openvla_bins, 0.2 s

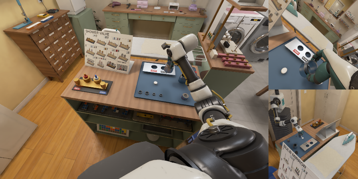R 244 -174 734, -1 63 77, 7 -77 63, 46, tips 15 15 125, 24 75 125, 6 77 126, -10 42 56, -22 42 51. Base. Head -25 50. Camera 643, 0 -63 -77

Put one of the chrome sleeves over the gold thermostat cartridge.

128 128 127 128 128 128 84 128 128 128 128 128 128 128 128 128 128 128 128 128 128 128 131 129 139 128 128
